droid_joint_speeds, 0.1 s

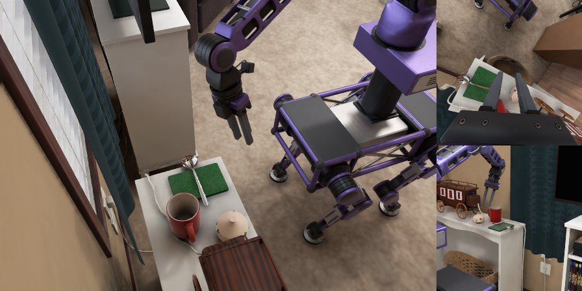R joints -3 60 19 58 -4 74 -11, 601 179 176, -24 16 -96, -43 87 25, 28. Torso joints 55. Camera 858 697 825, -22 -60 -76, -94 34 0

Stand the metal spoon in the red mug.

[-0.38, 0.08, -0.09, -0.10, -0.64, -0.35, -0.78, 0.65, 0.000]
